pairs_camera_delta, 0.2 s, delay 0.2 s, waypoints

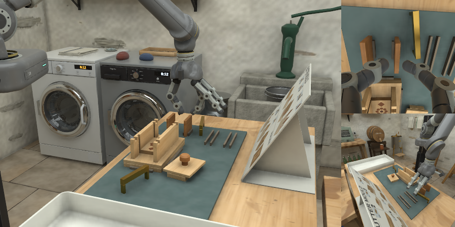R 62 -16 1284, 6 95 30, 94 5 -35, 23, tips 0 -28 175, 30 122 159, 0 18 176, -30 123 158. Base. Camera 502, -1 -95 -32

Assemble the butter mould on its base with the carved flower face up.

position x=+0 y=+4 z=+2 grip=+1 thumb thumb_x=+0 thumb_y=+3 thumb_z=+0 index index_x=+0 index_y=+2 index_z=-2 middle middle_x=+0 middle_y=+2 middle_z=+1 ring ring_x=+0 ring_y=+1 ring_z=-1 | base forward=+0 left=+0 turn_left=+0.0
